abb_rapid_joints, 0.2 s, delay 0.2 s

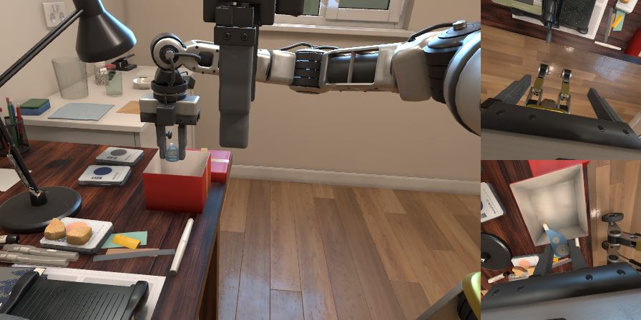R joints 66 53 -58 78 -106 99 -71, 505 -374 146, 0 0 -100, -100 -1 0, 30. L joints 119 13 -84 96 -60 98 -94, 341 -11 372, 0 0 -100, 0 -100 0, 110. Torso joints 380. Camera 322 288 467, 5 -90 -44, -100 -8 4
T_ROB_R: MoveAbsJ [66.0,53.4,-57.8,78.1,-106.4,98.7,-71.3], vmax, fine, tool0;
T_ROB_R: g_MoveTo 29.6;
T_ROB_L: MoveAbsJ [119.0,13.3,-84.3,96.0,-60.3,98.4,-93.5], vmax, fine, tool0;
T_ROB_L: g_MoveTo 110.0;
Set_torso [380.4];

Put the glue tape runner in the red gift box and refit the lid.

T_ROB_R: MoveAbsJ [65.0,55.3,-58.1,70.9,-106.8,95.7,-79.5], vmax, fine, tool0;
T_ROB_R: g_MoveTo 0.5;
